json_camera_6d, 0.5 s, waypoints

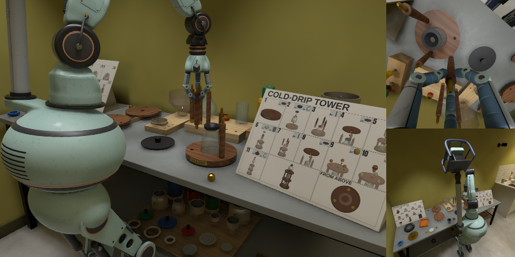R 16 -121 1101, 0 94 34, -84 -19 51, 14, tips 0 -15 146, 14 8 146, -12 7 145. Base. Camera 473, 0 -94 -34
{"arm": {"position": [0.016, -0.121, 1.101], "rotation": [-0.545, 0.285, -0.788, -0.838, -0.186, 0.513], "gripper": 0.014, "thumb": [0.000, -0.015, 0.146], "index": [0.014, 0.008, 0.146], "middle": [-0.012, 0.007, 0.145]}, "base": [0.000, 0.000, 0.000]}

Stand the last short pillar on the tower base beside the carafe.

{"arm": {"position": [-0.002, -0.082, 1.058], "rotation": [-0.545, 0.281, -0.790, -0.838, -0.185, 0.513], "gripper": 0.000, "thumb": [0.000, -0.005, 0.140], "index": [0.000, 0.000, 0.138], "middle": [0.002, -0.001, 0.137]}, "base": [0.000, 0.000, 0.000]}
